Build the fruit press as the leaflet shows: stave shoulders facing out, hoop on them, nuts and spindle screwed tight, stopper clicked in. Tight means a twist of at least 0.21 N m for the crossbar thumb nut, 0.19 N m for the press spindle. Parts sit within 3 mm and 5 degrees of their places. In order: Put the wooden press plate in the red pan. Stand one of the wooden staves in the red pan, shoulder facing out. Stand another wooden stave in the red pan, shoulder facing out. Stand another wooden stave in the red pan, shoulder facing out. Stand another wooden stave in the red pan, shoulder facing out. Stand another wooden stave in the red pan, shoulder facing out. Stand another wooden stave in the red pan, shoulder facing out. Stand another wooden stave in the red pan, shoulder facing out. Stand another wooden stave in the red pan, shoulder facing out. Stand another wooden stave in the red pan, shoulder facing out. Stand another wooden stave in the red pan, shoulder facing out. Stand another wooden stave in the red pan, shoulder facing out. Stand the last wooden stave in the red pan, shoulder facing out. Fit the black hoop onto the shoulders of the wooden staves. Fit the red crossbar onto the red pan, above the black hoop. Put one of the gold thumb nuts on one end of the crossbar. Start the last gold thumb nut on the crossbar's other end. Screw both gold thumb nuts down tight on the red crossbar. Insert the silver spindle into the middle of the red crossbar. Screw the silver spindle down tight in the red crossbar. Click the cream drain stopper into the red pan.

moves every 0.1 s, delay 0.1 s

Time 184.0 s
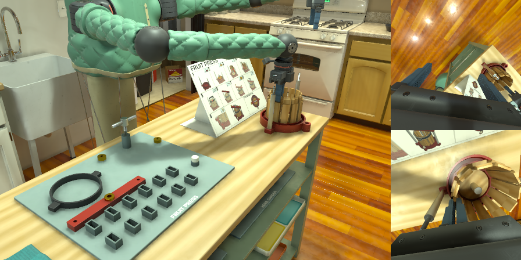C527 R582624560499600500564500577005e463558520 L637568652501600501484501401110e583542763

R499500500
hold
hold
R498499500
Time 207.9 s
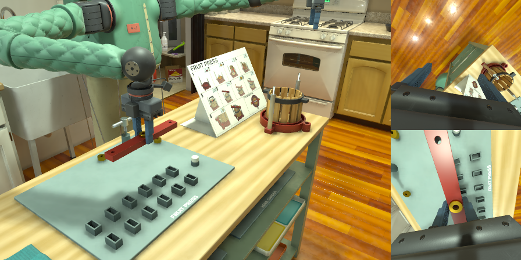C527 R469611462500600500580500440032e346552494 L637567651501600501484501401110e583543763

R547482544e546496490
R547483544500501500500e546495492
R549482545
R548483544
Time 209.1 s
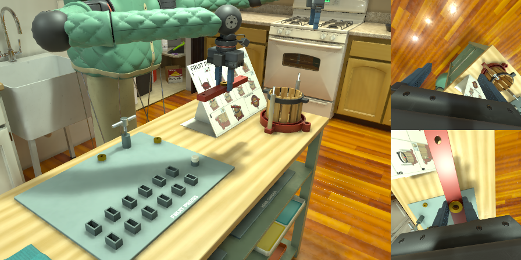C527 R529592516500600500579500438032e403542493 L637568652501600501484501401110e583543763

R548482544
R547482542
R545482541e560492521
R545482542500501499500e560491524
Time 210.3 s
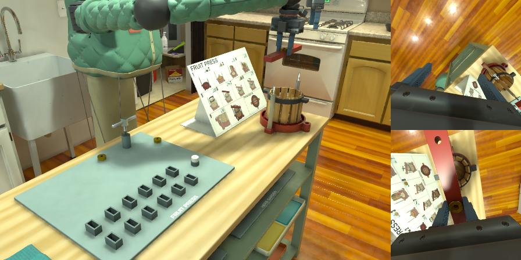C527 R589579569500600501577501437032e468534526 L637568652501600501484501401110e583542763

R520543519
R505550505
R497544498
R496530497500501500500
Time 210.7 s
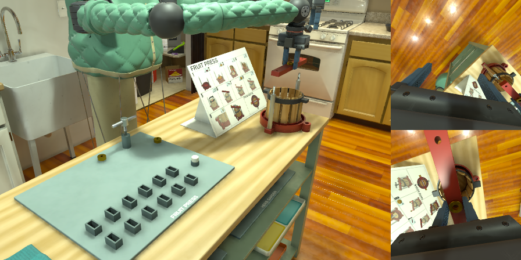C527 R594599574500600501577500437032e473544529 L637568652501600501484501401110e583542763

R498512500
hold
hold
hold
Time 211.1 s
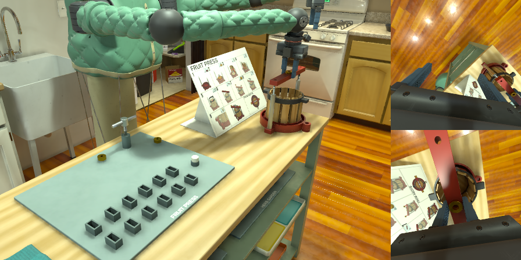C527 R594602575500600501577500436032e474545530 L637568652501600500484501401110e583542763

hold
hold
R497498498
R496497498
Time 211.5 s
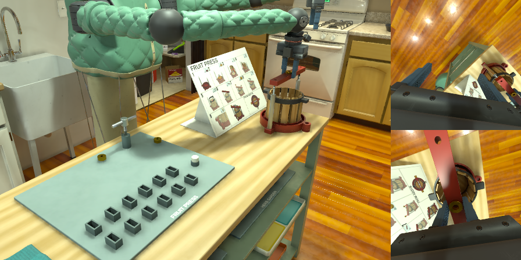C527 R594603574500600501577500436032e473546529 L637568652501600501484501401110e583542763

R496497498
hold
hold
hold
hold
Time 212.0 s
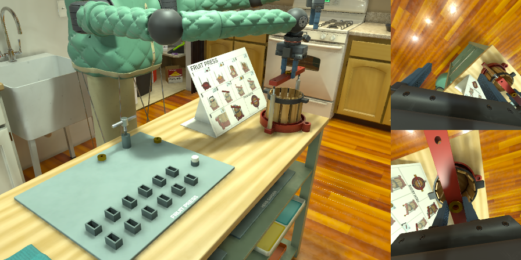C527 R593603574500600501577500436032e473546529 L637568652501600501484501401110e583542763

hold
R498498501
R498500501
R498502500
R498503500
R498503500
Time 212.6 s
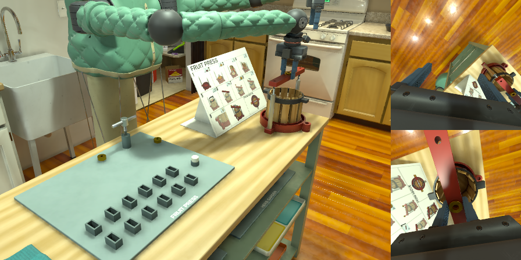C527 R593604574500600501577500436032e473547529 L637568652501600501484501401110e583542763

R498503500
R498503500
R498502500
R498502500
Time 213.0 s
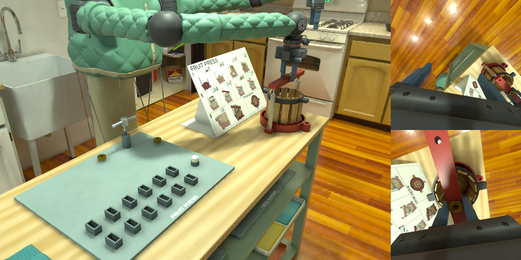C527 R593606574500600501577500436032e473548529 L637568652501600501484501401110e583542763

R498502499
R498503500
R498503500
R498503500
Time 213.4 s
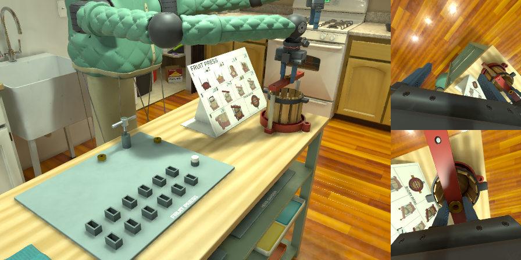C527 R593608574500600501577500436032e473549529 L637568652501600501484501401110e583542763

R498503500
R498503500
R498503500
R498502499
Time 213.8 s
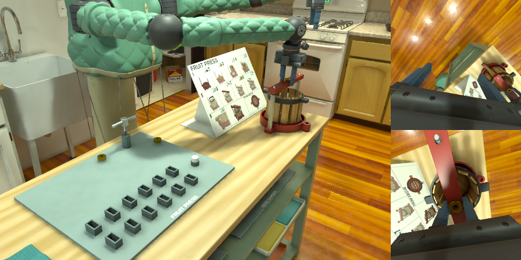C527 R593611574500600501577500436032e473550529 L637568652501600501484501401110e583542763

R498502500
R498501500
hold
hold
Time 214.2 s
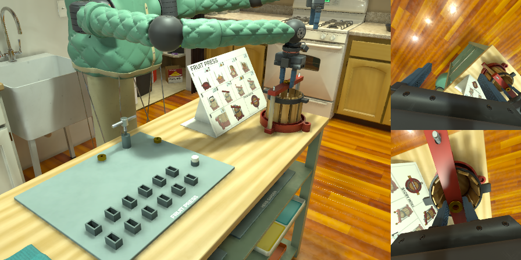C527 R593613574500600501577500436032e473551529 L637567652501600501484501401110e583542763

R498497500
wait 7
R498498500500500500518
hold
hold
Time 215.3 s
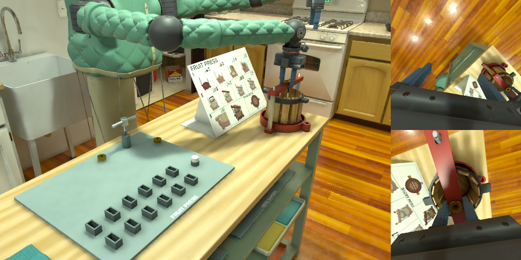C527 R593613574500600501577500436035e473551529 L637568652501600501484501401110e583542763

hold
hold
R499490500
R499477499
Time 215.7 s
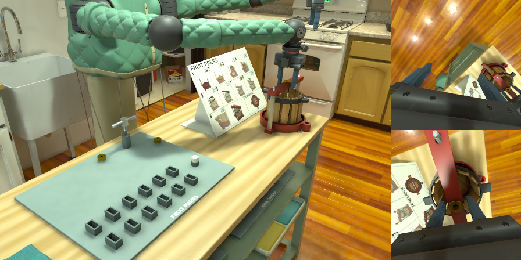C527 R593611574500600501577500436050e473550529 L637568652501600501484501401110e583542763

R496459498
R492447497
R478450491500497500500
R459463482500495500500
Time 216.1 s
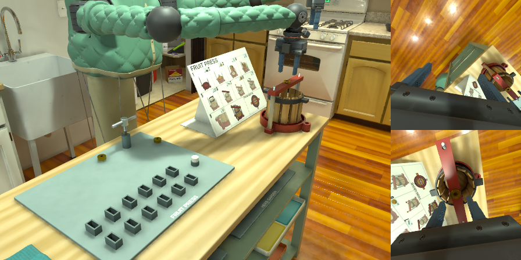C527 R590593572500600501578500437050e470541526 L637568652501600500484501401110e583542763

R444481474500493500500
R440495473500493500500
R439504472500492500500
R440509474500493501500
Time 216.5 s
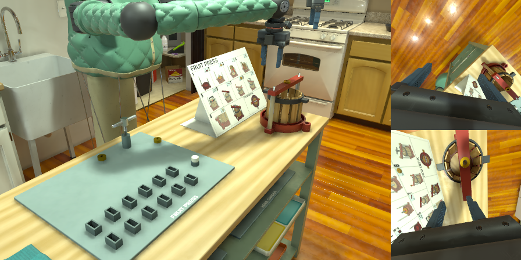C527 R567589561501600500584499446050e449540511 L637567652501600501484501401110e583542763

R439512474500493501500
R440513474501492501500e451512476
R440513474501492501500e448510478
R439514473500493500500e445511480
